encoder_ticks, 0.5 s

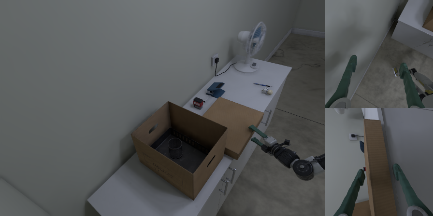R joints -9 5 -3 79 71 -12 -68, 234 -624 34, 25 -93 -27, -22 22 -95, 85. L joints 18 136 20 133 -50 30 -46, 392 368 625, 40 -8 -91, -42 -90 -11, 124. Torso joints 580. Camera 748 120 1018, 1 -74 -67, -99 9 -11
1951,2107,2013,2941,2857,1916,1279,85,2249,3600,2280,3560,1474,2394,1527,124,580

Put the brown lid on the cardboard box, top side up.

1948,2109,2012,2944,2854,1917,1280,39,2249,3600,2279,3560,1474,2394,1527,124,580
